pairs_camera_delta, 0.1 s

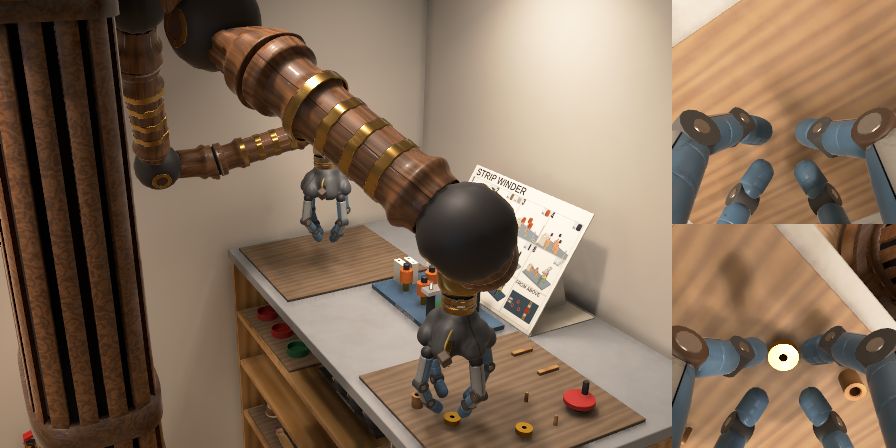R 207 309 1309, 1 93 36, -44 -32 84, 45, tips 0 -32 179, 33 0 179, 0 32 179, -33 0 179. L -25 22 1924, 1 93 36, -75 24 -61, 33, tips 0 26 178, 27 0 179, 0 -26 178, -27 0 179. Base. Camera 826, -1 -93 -36

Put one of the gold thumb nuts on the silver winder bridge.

R: position x=+1 y=+13 z=+5 grip=+1 index index_x=+0 index_y=+0 index_z=+0 middle middle_x=+0 middle_y=+0 middle_z=+0 ring ring_x=+0 ring_y=+0 ring_z=+0 | L: position x=+0 y=+0 z=+0 thumb thumb_x=+0 thumb_y=+0 thumb_z=+0 index index_x=+0 index_y=+0 index_z=+1 middle middle_x=+0 middle_y=+0 middle_z=+0 ring ring_x=+1 ring_y=+0 ring_z=+0 | base forward=+0 left=+0 turn_left=+0.0
